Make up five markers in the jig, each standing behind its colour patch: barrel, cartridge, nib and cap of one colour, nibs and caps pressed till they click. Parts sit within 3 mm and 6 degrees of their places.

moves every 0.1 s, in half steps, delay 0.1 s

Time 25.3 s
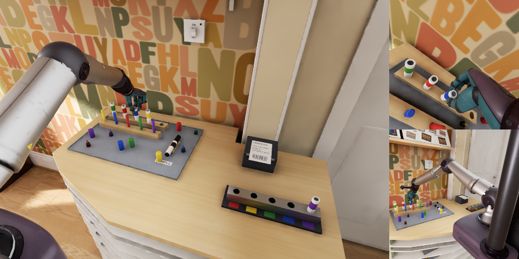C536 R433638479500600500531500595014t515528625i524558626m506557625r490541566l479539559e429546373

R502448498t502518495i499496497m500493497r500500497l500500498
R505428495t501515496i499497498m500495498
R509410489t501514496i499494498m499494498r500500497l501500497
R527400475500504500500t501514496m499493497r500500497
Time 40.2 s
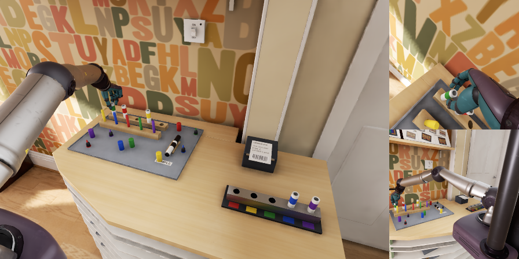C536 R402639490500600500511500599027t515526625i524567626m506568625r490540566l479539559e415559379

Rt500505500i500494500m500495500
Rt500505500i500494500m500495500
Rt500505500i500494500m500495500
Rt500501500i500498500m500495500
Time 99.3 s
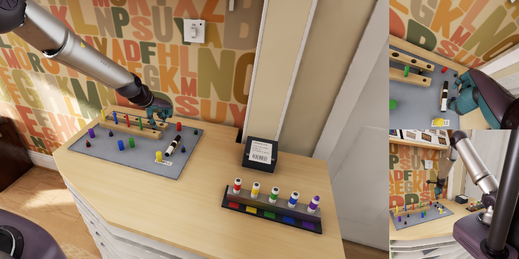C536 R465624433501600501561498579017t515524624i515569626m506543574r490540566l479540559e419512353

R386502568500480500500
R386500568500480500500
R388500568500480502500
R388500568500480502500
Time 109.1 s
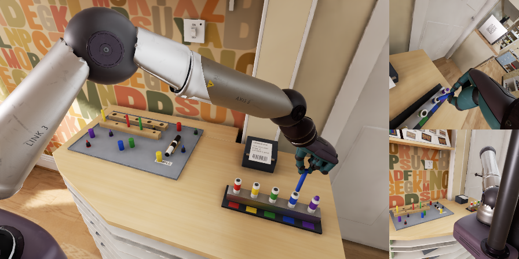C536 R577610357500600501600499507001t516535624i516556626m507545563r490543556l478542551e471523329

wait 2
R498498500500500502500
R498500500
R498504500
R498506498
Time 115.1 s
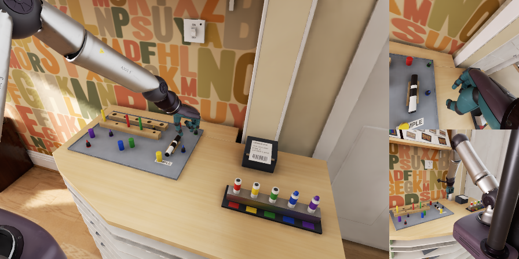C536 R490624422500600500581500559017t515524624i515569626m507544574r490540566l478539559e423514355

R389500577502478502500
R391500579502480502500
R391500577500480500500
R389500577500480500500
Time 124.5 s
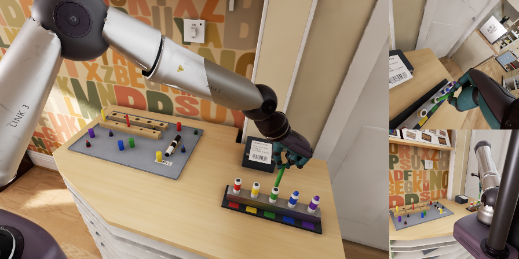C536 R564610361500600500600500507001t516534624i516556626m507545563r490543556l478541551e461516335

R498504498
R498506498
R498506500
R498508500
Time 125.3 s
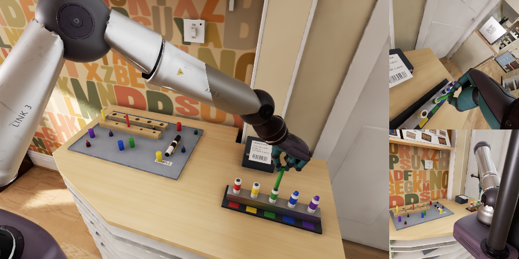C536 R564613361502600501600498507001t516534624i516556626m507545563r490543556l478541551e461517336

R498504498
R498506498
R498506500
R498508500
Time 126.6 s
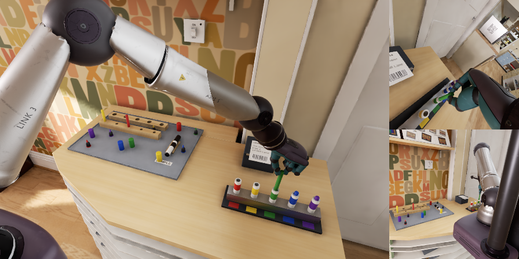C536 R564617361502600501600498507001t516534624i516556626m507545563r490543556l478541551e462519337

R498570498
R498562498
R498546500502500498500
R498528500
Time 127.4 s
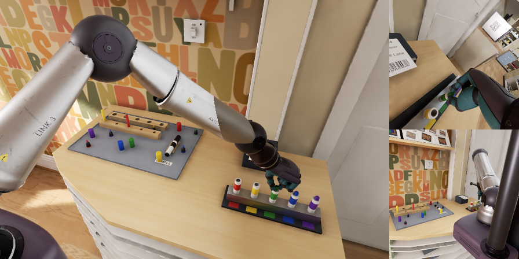C536 R564633361503600501600497507001t516534624i516556626m507545563r490543556l478541551e467527340

R498496500t500508498i501491497
R498490500t500503499i500497499
R498474500t500499500i500501500
R492458501500498500500t500497500i500503500
R470450516500494500500t501495500i500505500
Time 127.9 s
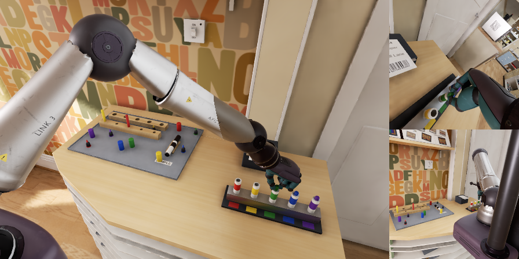C536 R564630361503600501600497507003t515532624i516557626m507545563r490543556l478541551e466525339

R443450535500488500500t500489500i499514499m500499505r500498504l500499503
R415466554498482500500t500493500i499511500m500499504r500499504
R397482563498478500500t499497500m500499507r500498507l501498506
R388496570500476502500m500499506l501499503
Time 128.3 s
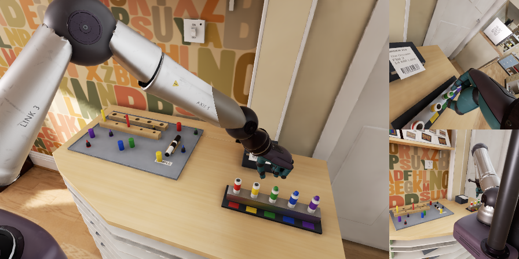C536 R556623367503600501599497513017t515524624i515568625m507544566r490541559l478541553e459519340

R386500572500474502500m499500506r500500504
R386500572500474502500m500499503r500500502l500500502
R386500572500474500500m500500502r500500502
R386500572500476500500
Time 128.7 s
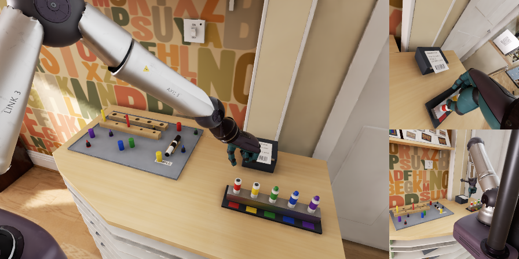C536 R533623382502600501595498530017t515524624i515570626m506543573r490541564l478539557e445512344

R386500572500476500500r500500502l500500502
R386500570500476502500r500500501
R386500570500476502500
R386500572500476502500
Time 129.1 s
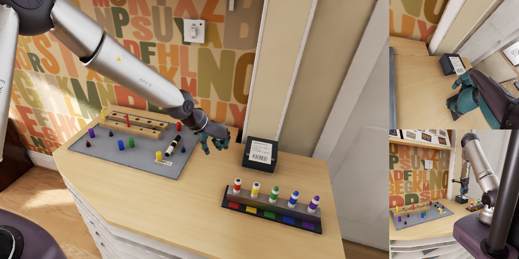C536 R515623393502600501590498543017t515524624i515570626m507543574r490541566l478539559e436510346

R386502572500474500500
R388500572500474500500
R388500570500474500500
R388500570500476502500
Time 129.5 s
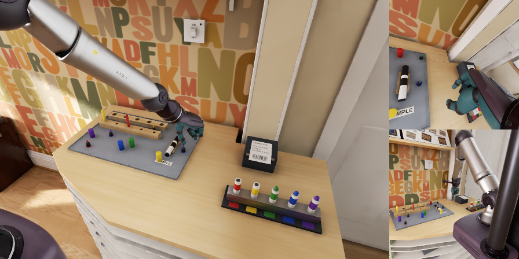C536 R495623407502600501583498556017t515524624i515570626m507543574r490541566l478539559e425509349

R388502570500476502500
R388502572500476502500
R388500572500474500500
R386500572500474500500
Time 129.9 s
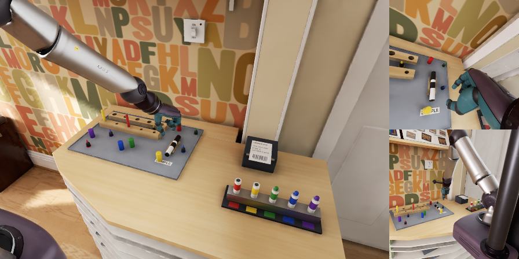C536 R475624421501600501573499568017t515524624i515570626m507543574r490541566l478539559e415510352

R386500570500476500500
R388500570500476502500
R388500570500476502500
R390500571500474500500
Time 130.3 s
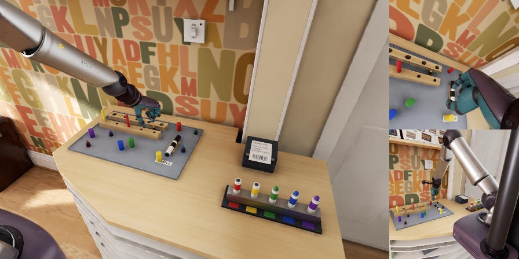C536 R452624436501600500560499580017t515524624i515570626m507543574r490541566l478539559e405513355

R388500570500474500500
R388500570500474500500
R388500572502476502500
R388500570502476502500
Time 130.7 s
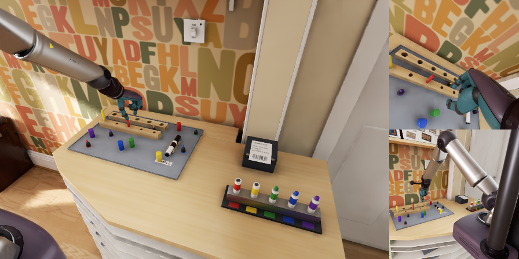C536 R432624449501600500547500588017t515524624i515570626m507543574r490541566l478539559e399518358

R388500570502476502500
R388498570500474500500e486540528
R390500569500476500500
R401502562500478500500
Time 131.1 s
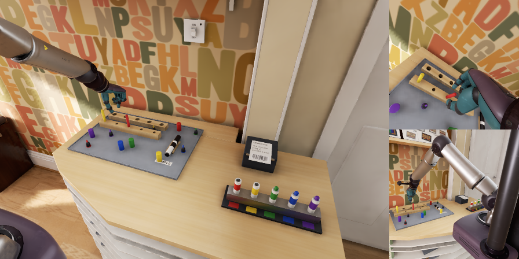C536 R412625463500600500533500595017t515524624i515570626m507543574r490541566l478539559e396525363

R417508552502482502500
R441514539502486502500
R460518525502490500500
R480518512
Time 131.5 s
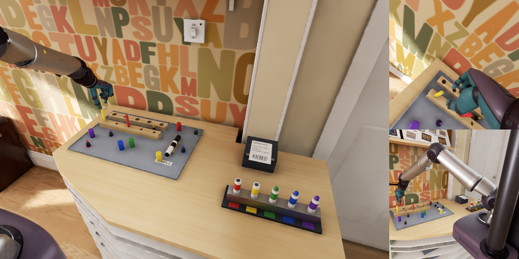C536 R398627473500600500522500597017t515525624i515570626m507543574r490541566l478539559e394532368

R492514503
hold
R500502498
hold
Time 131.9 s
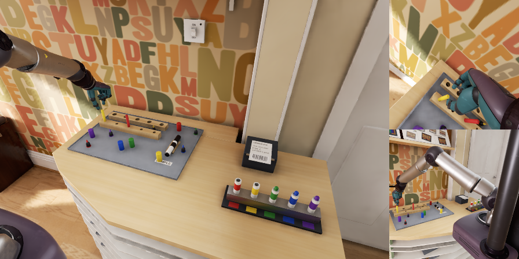C536 R396629474500600500521500598017t515525624i515570626m507543574r490541566l478539559e393534368

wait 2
R502498496
hold
R502504496
R502512498
R502522496
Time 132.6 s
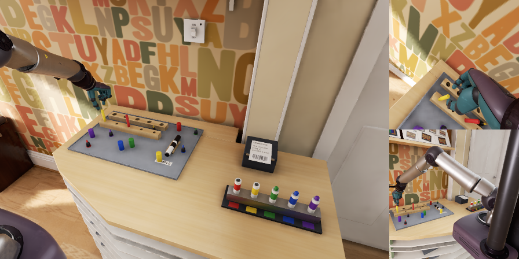C536 R396630474500600500521500598017t515525624i515570626m507543574r490541566l478539559e393534368

R500526498
R501524496
R500518498
R502510498
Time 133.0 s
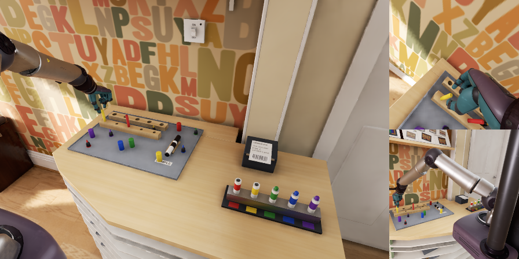C536 R396635474500600500521500598017t515525624i515570626m507543574r490541566l478539559e393537370

R502504498
hold
hold
hold
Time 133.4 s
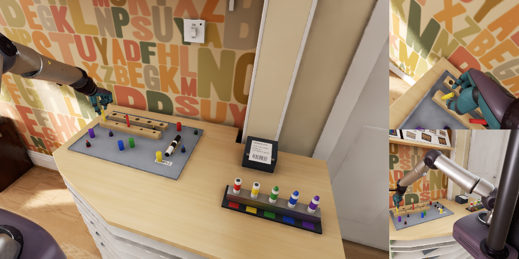C536 R396636474500600500521500598017t515525624i515570626m507543574r490541566l478539559e393537370

hold
hold
R502496496
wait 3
Rt500505500i500494500
hold
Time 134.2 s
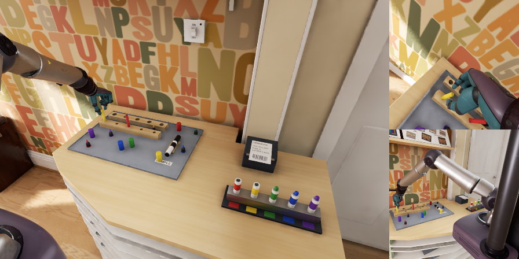C536 R397636473500600500521500598015t515525624i515569626m507543574r490541566l478539559e393537370

Rt500505500i500493500
Rt500504500i500493500
Rt500504500i501493500
Rt500504500i501493500
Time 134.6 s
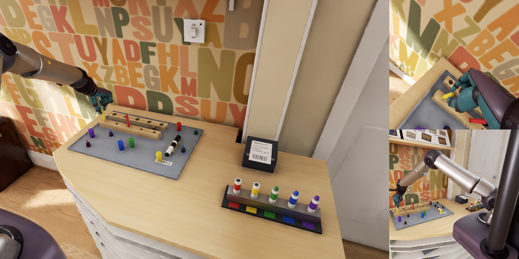C536 R397636473500600500521500598006t515531624i515561626m507543574r490541566l478539559e393537370

Rt500504500i501493500
Rt500502500
Rt500504499i501494498
Rt501509497i502491496m500500498r500500497l501500498
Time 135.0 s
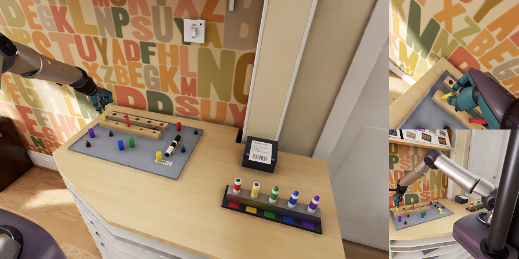C536 R397636473500600500521500598002t515532625i516556627m507543574r490541566l478539559e393537370

Rt501513496i502489495m500500497
R502488498m500500497r500500497l501501497
R502476498t501513496i501487495m500500497r500500497
R502456498i502487496m500500497r500500497l501500498
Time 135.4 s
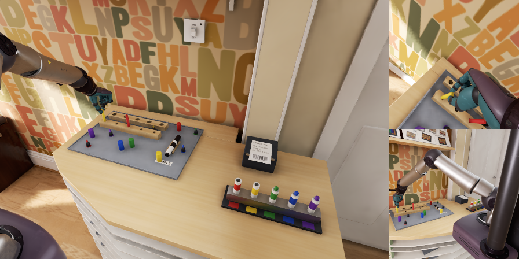C536 R397634474500600500521500598000t515534624i516555626m507543570r490541562l479540556e393536370

R505440495m500500497r500500497l500500498
R520426484500504500500
R540424471500510500500t502512496m500500497r500500497l500500498
R571440451500518500500
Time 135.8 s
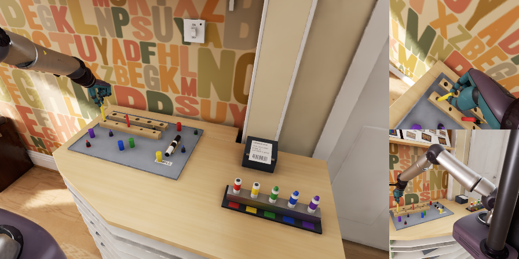C536 R398624472500600501522499598000t514534624i517555626m507543567r490540560l479540554e394531367

R593460433498524502500m500500497r500501497l500501498
R608478425498526500500
R613484422500528500500
R613488422500528500500i501487495m500501499r499501499l500501499
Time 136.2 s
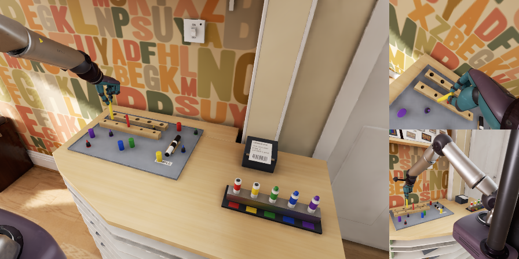C536 R415618461500600500536500593000t515534624i517555626m507543564r490541557l478541552e397520360

R613488422500528500500
R613488422500528500500
R613488422498528500500
R613488422498528500500
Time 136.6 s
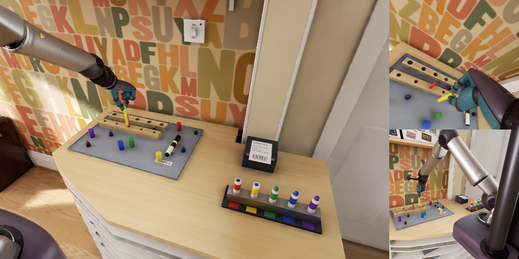C536 R434616447500600501552500586001t515534624i516555626m507544563r490542556l478542551e400513354

R613490422498528500500t503512497m500501499r500501499
R613490422500530500500
R613488422500530500500
R613488422500528500500
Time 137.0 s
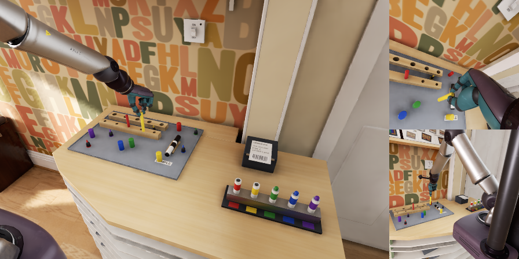C536 R454614433500600500566500575001t515534624i516555626m507545563r490543556l478542551e404508349

R613488420500528500500
R615488420500528498500
R613488422500528498500
R613490422500528500500
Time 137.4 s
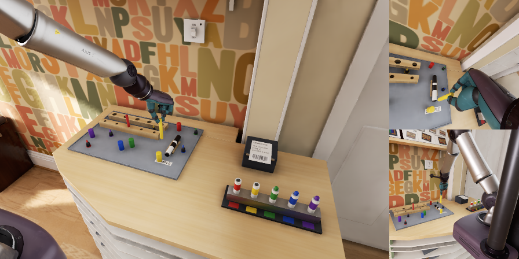C536 R477612417500600501579500561001t516534624i516555626m507545563r490543556l478542551e411505346

R613490422500528500500
R613490422500528500500
R611488421498528500500
R611488421498528500500
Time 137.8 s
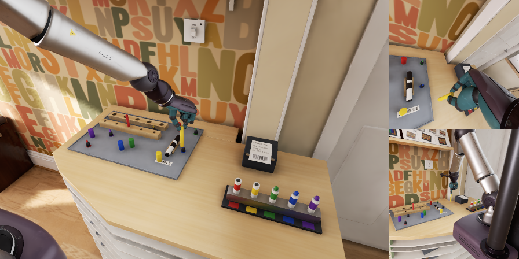C536 R497610403500600501589500546001t516534624i516555626m507545563r490543556l478542551e419504344

R613488422500528500500
R613488422500528498500
R613488422500528498500
R611490421500528498500
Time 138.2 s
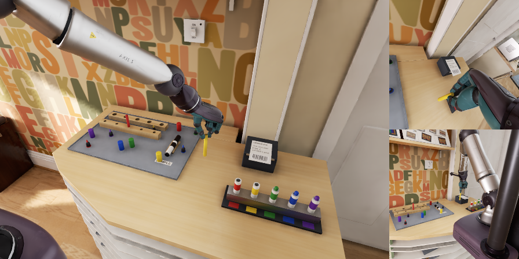C536 R514608391500600500595500532001t516534624i516555626m507545563r490543556l478542551e426505343

R611490421500528500500
R611488421500530500500
R611490423500528500500
R600492430500526498500
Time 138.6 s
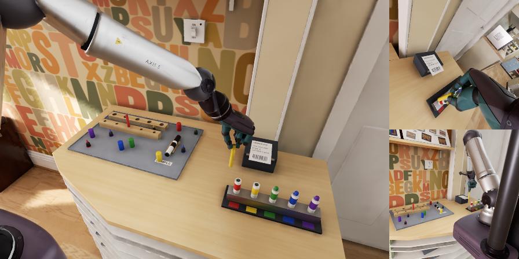C536 R534607377500600500599500514001t516534624i516555626m507545563r490543556l478542551e436507342

R584498440500522498500
R560508455500516498500
R540516471500510500500
R520518482500506500500
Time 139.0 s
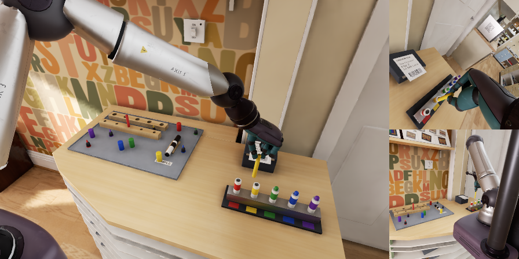C536 R549608366500600500600500501001t516534625i516555626m507545563r490543556l478542551e447513343

R509514493
R501508496
hold
hold
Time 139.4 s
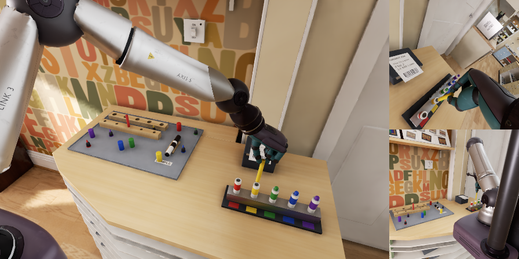C536 R551610365500600500600500500001t516534625i516555626m507545563r490543556l478542551e448514343

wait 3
R498498500
hold
R496500499t500512496
hold
hold
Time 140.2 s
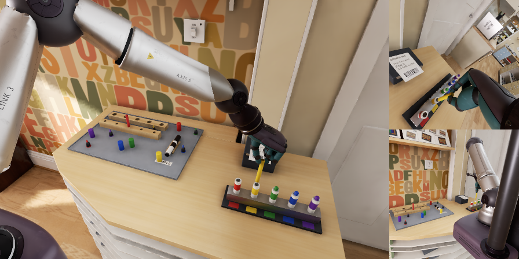C536 R550610366500600500600500500001t515534624i516555626m507545563r490543556l478542551e448514344

hold
hold
R498500498500500498500
R498502498501500496500
R498506498
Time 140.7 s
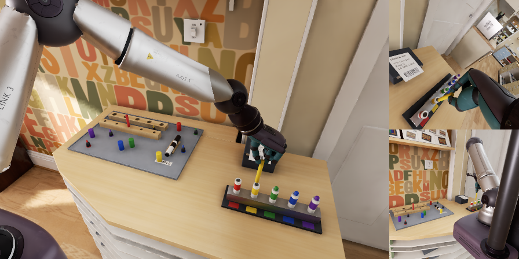C536 R550610366501600500600499500001t515534624i516555626m507545563r490543556l478542551e448514344

R500508498
R500510500
R500512500
R498510500
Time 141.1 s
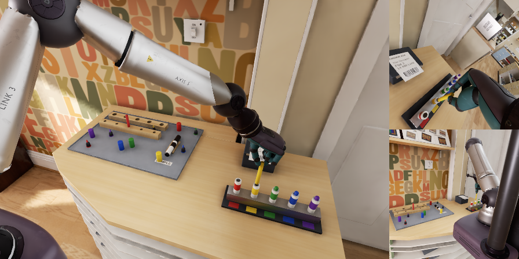C536 R550612366502600500600498500001t515534624i516555626m507545563r490543556l478542551e448515345

R498508498
R498506498
R498506498
R498506498t502512496
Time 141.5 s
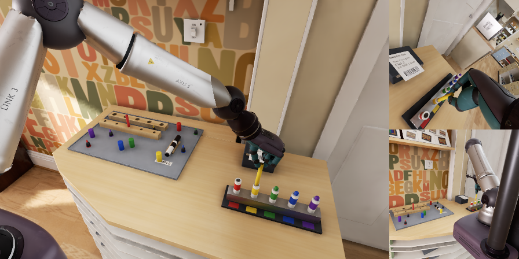C536 R550614366502600500600498500001t515534624i516555626m507545563r490543556l478542551e449516345

R498506498
R498508498
R498510498
hold
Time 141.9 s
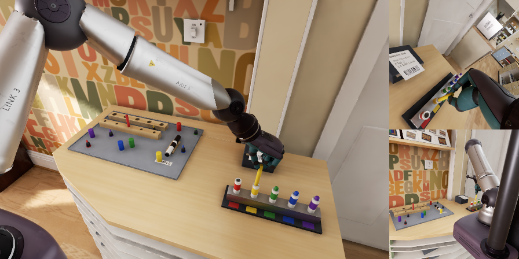C536 R550616366502600500600498500001t515534624i516555626m507545563r490543556l478542551e449516346

hold
hold
R498518498
R500538498
